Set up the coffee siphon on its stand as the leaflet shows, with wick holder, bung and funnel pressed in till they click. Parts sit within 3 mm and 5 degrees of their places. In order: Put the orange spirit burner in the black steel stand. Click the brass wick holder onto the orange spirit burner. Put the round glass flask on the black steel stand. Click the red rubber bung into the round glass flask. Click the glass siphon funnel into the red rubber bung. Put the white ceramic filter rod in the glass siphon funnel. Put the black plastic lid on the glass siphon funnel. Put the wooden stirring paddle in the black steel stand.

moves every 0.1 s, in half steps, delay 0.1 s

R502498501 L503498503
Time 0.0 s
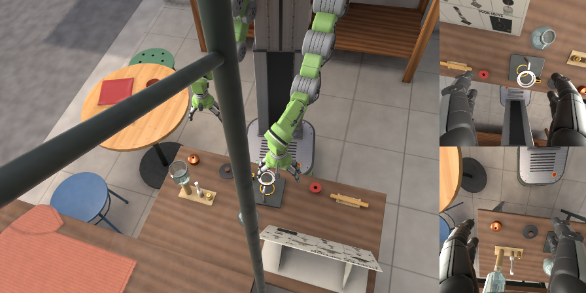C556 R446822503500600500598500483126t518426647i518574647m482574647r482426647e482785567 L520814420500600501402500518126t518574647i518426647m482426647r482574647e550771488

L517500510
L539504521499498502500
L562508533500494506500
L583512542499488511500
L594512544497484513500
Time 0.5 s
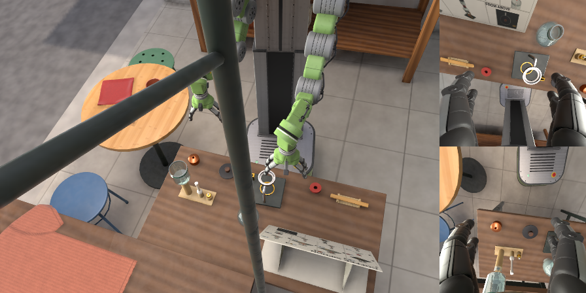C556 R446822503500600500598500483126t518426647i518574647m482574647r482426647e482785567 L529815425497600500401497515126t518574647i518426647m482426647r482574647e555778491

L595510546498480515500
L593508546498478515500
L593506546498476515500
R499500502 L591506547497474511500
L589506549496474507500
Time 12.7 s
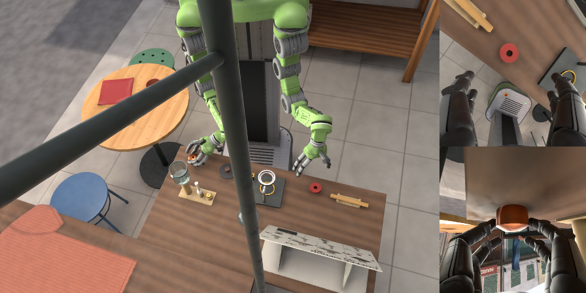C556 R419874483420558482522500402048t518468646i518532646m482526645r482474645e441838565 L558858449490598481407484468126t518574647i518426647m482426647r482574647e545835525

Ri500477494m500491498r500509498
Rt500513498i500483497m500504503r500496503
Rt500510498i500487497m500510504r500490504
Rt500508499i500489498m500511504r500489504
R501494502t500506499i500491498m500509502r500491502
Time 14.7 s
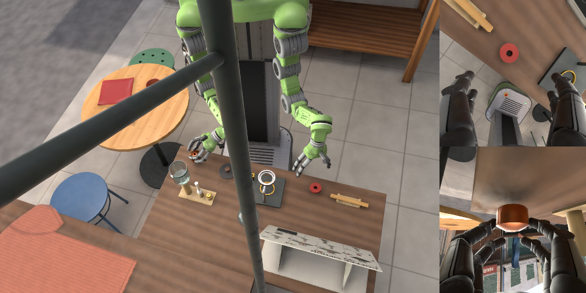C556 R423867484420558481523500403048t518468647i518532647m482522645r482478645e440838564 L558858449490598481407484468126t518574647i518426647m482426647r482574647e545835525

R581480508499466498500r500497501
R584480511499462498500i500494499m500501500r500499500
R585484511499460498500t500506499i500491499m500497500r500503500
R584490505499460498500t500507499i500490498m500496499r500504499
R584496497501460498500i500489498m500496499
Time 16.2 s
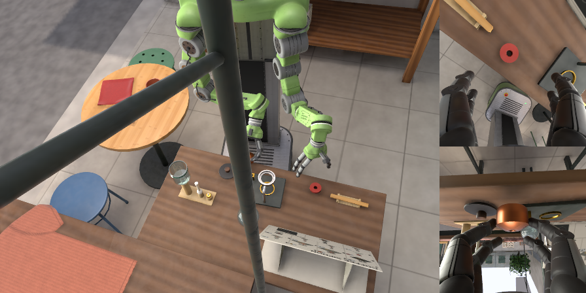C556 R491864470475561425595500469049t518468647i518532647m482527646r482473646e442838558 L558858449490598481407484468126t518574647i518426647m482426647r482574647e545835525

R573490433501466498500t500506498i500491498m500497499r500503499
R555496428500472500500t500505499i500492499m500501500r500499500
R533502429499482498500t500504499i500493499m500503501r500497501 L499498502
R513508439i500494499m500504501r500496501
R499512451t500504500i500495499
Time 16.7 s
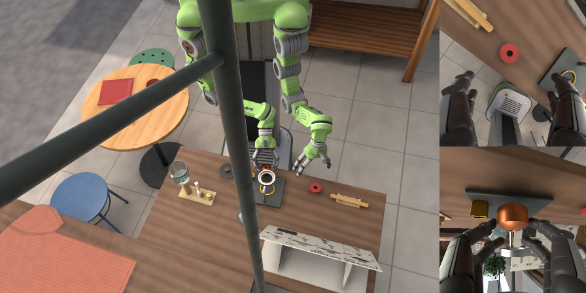C556 R508863452495562422600500494048t519468647i518532647m482524646r482476645e453838549 L558858449490598481407484468126t518574647i518426647m482426647r482574647e545835525

R496510460500498500500t500503499m500503500r500497500
R497508464
R498510468t500503499i500495499
R496510470t500506499i500492499m500498500r500502500
R497508472t500509498i500487497m500492498r500508498
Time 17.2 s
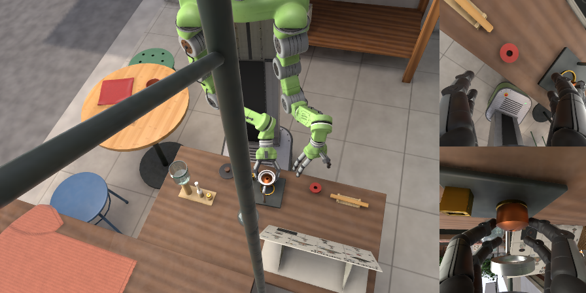C556 R508867440496562422600500495049t519468647i518532647m482528646r482472646e457837544 L558858449490598481407484468126t518574647i518426647m482426647r482574647e545835525

R496506478t500512497i500483496m500488497r500512497
Rt500511498i500485496m500492498r500508498
Rt500508499i500488498m500500501r500500501
Rt500506499i500491498m500505501r500495501
Rt500505500i500492499m500506502r500494502
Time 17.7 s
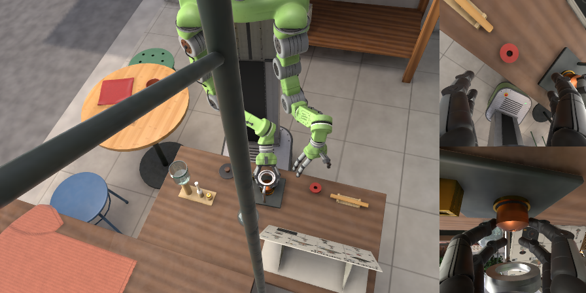C556 R508868435496562422600500495047t519469647i518532647m482518644r482482644e458837541 L558858449490598481407484468126t518574647i518426647m482426647r482574647e545835525

Rt500505499i500494499m500506501r500495501
Rt500504499r500496501
Ri500495499m500503500r500496500
Rm500503500
R498498501502500499500r500498500
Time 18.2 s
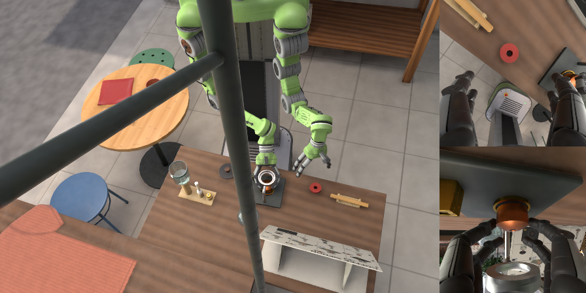C556 R508868436497562422600500495049t519468647i518532647m482526646r482475646e458837541 L558858449490598481407484468126t518574647i518426647m482426647r482574647e545835525

R498500499504500499500t500506499i500491499m500498500r500503500
R499500498506500500500t500509499i500487498m500493499r500507499
R499500498506500500500t500510498i500486497m500491498r500508498
R499500498506500500500t500508498i500488497m500496499r500504499
R498504501t500506498i500491498m500501500r500499500
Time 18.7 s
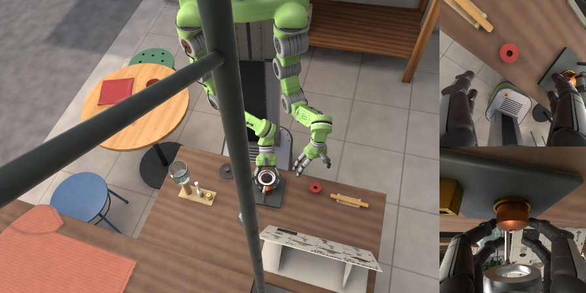C556 R508869435496565424600500496048t519469647i518532647m482522645r482479645e459836540 L558858449490598481407484468126t518574647i518426647m482426647r482574647e545835525

R498508501t500505499i500492498m500504501r500496501
R499510502i500493499m500505502r500495502
R499508502t500504499i500494499m500505501r500495501
Rt500504500
Rt500502500i500497500m500501500r500499500
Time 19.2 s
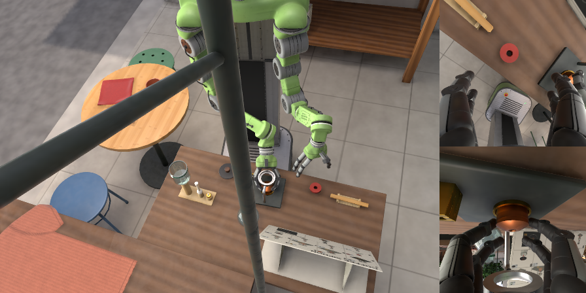C556 R508871435496567425600500495048t519468647i518532647m482525646r482475646e460836539 L558858449490598481407484468126t518574647i518426647m482426647r482574647e545835525

Rt500501500i500500501m500498500r500502500
Rt500499500i500501500m500498500r500502500
Rt500498500i500501500m500500499r500500499
Rt500498500i500502500m500502500r500498500
R501498502t500497500i500503500m500503500r500497500
Rt500492500i500508500m500513501r500487501
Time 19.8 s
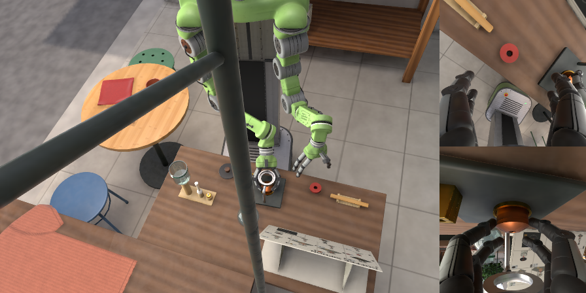C556 R508871435496567426600500495052t518466647i518534647m482525645r482475645e460836539 L558858449490598481407484468126t518574647i518426647m482426647r482574647e545835525

Rt500492500i500508500m500515501r500485501
Rt500495500i500505500
Ri500502499
Rm500503500r500497500
hold
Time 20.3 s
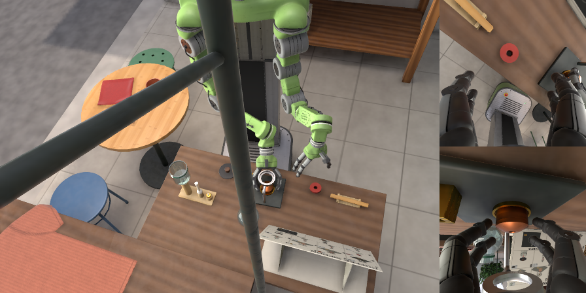C556 R508871435496567426600500495068t518458647i518542647m482541647r482459646e460836539 L558858449490598481407484468126t518574647i518426647m482426647r482574647e545835525

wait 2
R497490513
R498480525
R501476535
R502472539
R501468543
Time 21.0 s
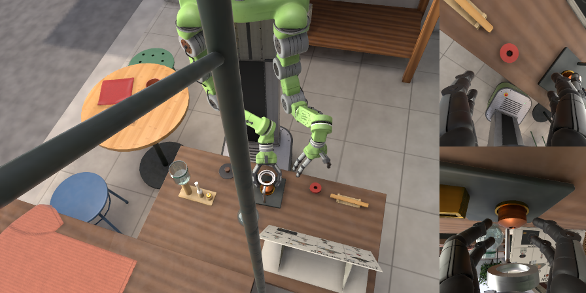C556 R508868439497567426600500496068t518458647i518542646m482542647r482458646e458837542 L558858449490598481407484468126t518574647i518426647m482426647r482574647e545835525

R500470548t500503499i500497500m500497500r500503500
R492480550500504500500t500508499i500491500m500492500r500508500
R480494551501508498500t500512500i500488500m500488500r500512500
R461510549506514492500t500512500i500488500m500488500r500512500
R446520547510520489500t500512500i500488500m500488500r500512500
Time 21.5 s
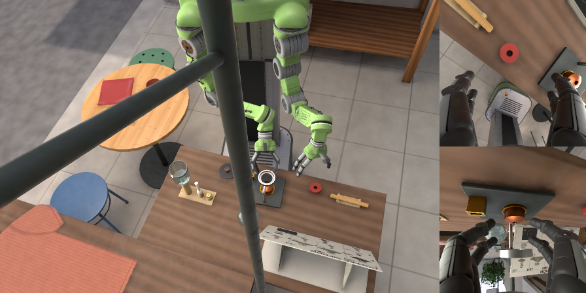C556 R507862451495567426600499493054t518465646i518535646m482535647r482465646e454837548 L558858449490598481407484468126t518574647i518426647m482426647r482574647e545835525

R440514540512526489500t500504499i500493499m500493499r500506499
R440502530516532490500t500501500i500499500m500498500r500501500
R444492523518534491500t500501500i500499500m500498500r500501500
R449488519521532492500t500508498i500490497m500489497r500511497
R442484507519532495500t500501500i500499500m500498500r500501500
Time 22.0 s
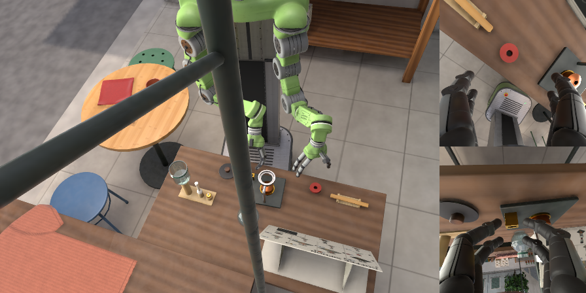C556 R492865462486576437595492469035t518475646i518525646m482525647r482474646e448838553 L558858449490598481407484468126t518574647i518426647m482426647r482574647e545835525

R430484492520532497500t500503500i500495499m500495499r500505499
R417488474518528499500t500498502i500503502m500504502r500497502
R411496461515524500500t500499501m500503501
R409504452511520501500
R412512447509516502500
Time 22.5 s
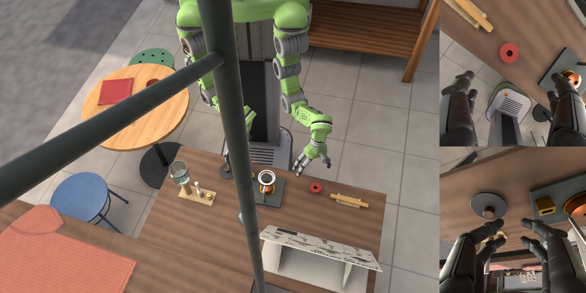C556 R472863459475586455583496445028t518478647i518522646m482521646r482478646e450836547 L558858449490598481407484468126t518574647i518426647m482426647r482574647e545835525

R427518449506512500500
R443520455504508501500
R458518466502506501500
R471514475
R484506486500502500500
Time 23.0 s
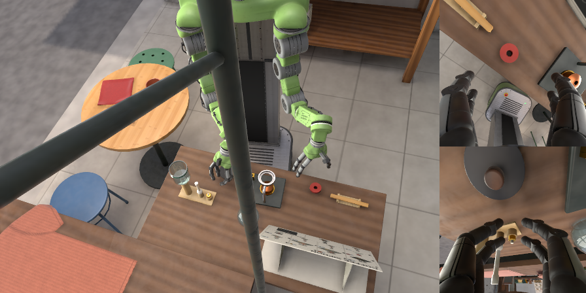C556 R454868446470588464577500436030t518477647i518523647m482523647r482478647e450835539 L558858449490598481407484468126t518574647i518426647m482426647r482574647e545835525

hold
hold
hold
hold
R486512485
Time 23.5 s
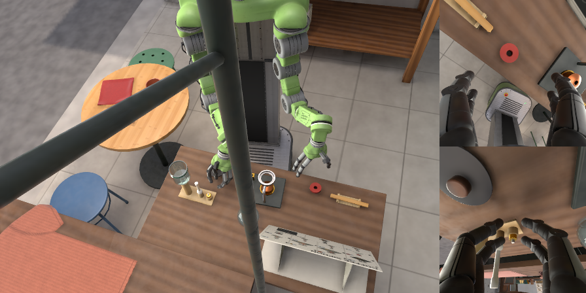C556 R452868444470589464576500435030t518477647i518523647m482523647r482478647e450835537 L558858449490598481407484468126t518574647i518426647m482426647r482574647e545835525

R471522468501500502500
R468524463
R471522468
R477516477
R484512486
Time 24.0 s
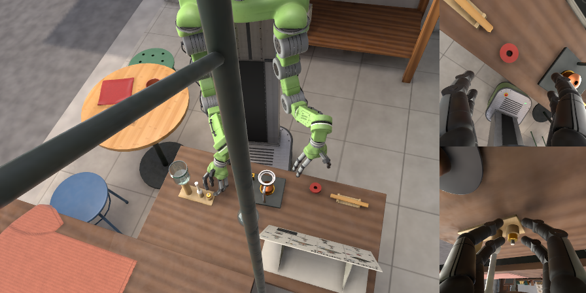C556 R446874437469588465576501435030t518477647i518523647m482523647r482478647e449834532 L558858449490598481407484468126t518574647i518426647m482426647r482574647e545835525

R490506494
R498502499
hold
hold
Rt500503500i500497500m500497500r500503500
R499498502t500505500i500495500m500495500r500505500
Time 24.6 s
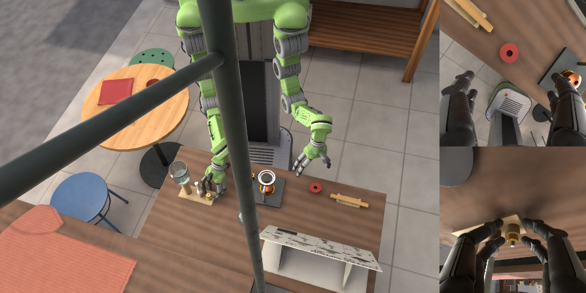C556 R444876435469588465576501435030t518477647i518523647m482522647r482478647e449834531 L558858449490598481407484468126t518574647i518426647m482426647r482574647e545835525

Rt500505500i500495500m500495500r500505500
Rt500505500i500495500m500495500r500506500
Rt500501499i500498499m500498499r500502499
Rt500504499i500494498m500494498r500507498
Rt500506497i500490496m500489496r500511495
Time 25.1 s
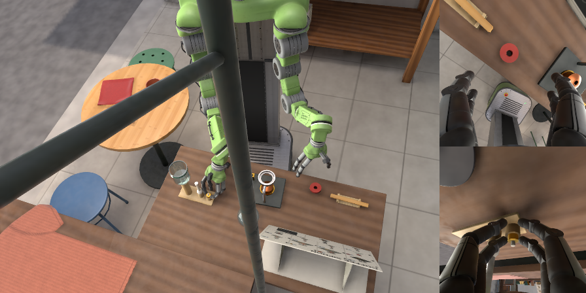C556 R444875435469588465576501435017t518484646i518516646m482518647r482483647e449834531 L558858449490598481407484468126t518574647i518426647m482426647r482574647e545835525

Rt500508497i500489496m500487495r500513495
Rt500505498
hold
Ri500499500
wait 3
R501496502
R501488502
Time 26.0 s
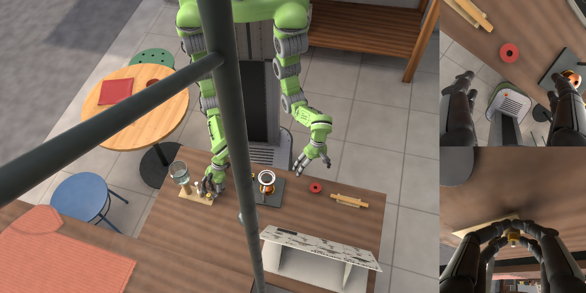C556 R444875435469588465576501435000t518491644i518506643m482517646r482484646e449834531 L558858449490598481407484468126t518574647i518426647m482426647r482574647e545835525

R501478502
R501472504
R503470505
R504468509
R507468513
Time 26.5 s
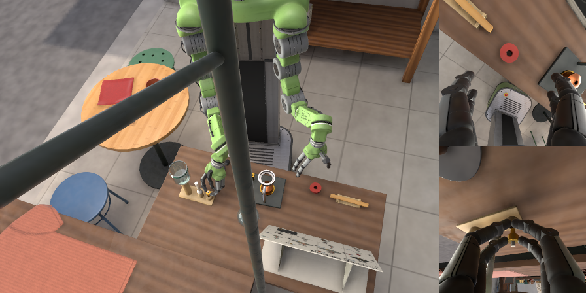C556 R445869435469588464576500436000t518491644i518506643m482517646r482484646e449833531 L558858449490598481407484468126t518574647i518426647m482426647r482574647e545835525

R506478509
hold
hold
hold
hold
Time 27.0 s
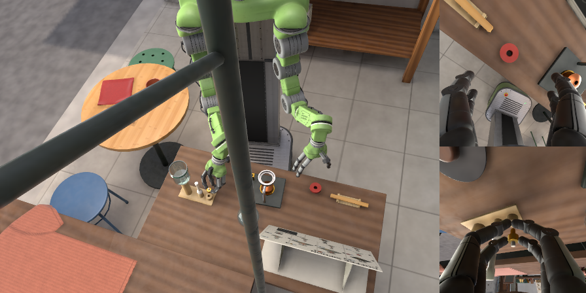C556 R446866437469588465576501436000t518491644i518506643m482517646r482484646e450833531 L558858449490598481407484468126t518574647i518426647m482426647r482574647e545835525

R503498505498498501500
R526494514498494501500
R552490524500490500500
R573484535500480500500
R585480542500470500500
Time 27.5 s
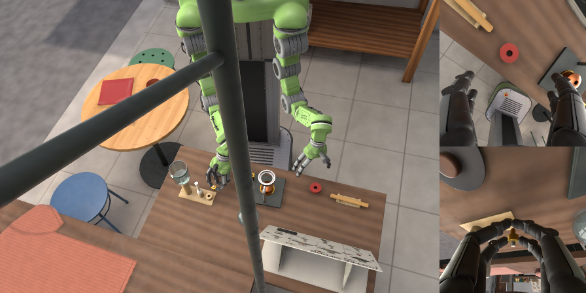C556 R454865440471588462580501440000t518491644i518506643m482517646r482484646e451833533 L558858449490598481407484468126t518574647i518426647m482426647r482574647e545835525

R588478545499466498500
R587478548499462498500
R585482550501462498500
R584488552502462499500
R588494553500460500500
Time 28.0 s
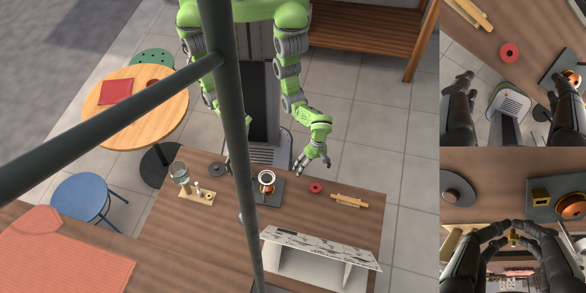C556 R478859452485588455595500469000t518491644i518506643m482517646r482484646e452834541 L558858449490598481407484468126t518574647i518426647m482426647r482574647e545835525

R590500553499462498500
R591508547501464498500
R587512531501466498500
R570514500501472498500
R546514471499480498500
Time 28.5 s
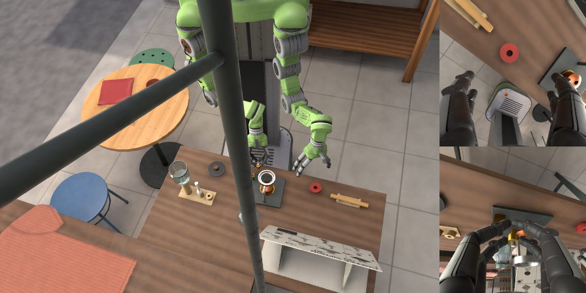C556 R502861462501588453600500501000t518491644i518506643m482517646r482484646e454835545 L558858449490598481407484468126t518574647i518426647m482426647r482574647e545835525

R523510455499488498500
R510506450
R502504454
R502502460
R500502467
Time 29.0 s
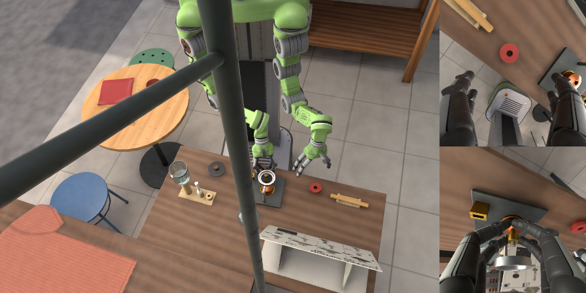C556 R507864450505588453600499509000t518491644i518506643m482517646r482484646e459833537 L558858449490598481407484468126t518574647i518426647m482426647r482574647e545835525

R500502469
R501502471
R500502475
R499500488
R499496496
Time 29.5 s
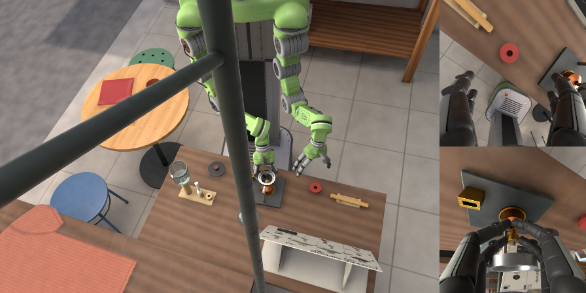C556 R508865442505588453600499508000t518491644i518506643m482517646r482484646e462832532 L558858449490598481407484468126t518574647i518426647m482426647r482574647e545835525

hold
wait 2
R499498498499500498500
R499498496501500498500
R499504496
R498508499
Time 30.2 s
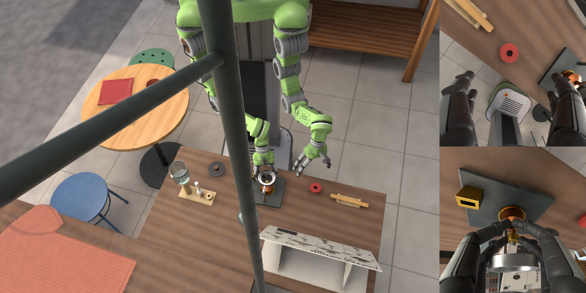C556 R508865442506588453600498508000t518491644i518506643m482517646r482484646e462832531 L558858449490598481407484468126t518574647i518426647m482426647r482574647e545835525

R498512501
R499514502
R499520504
R499524504
hold
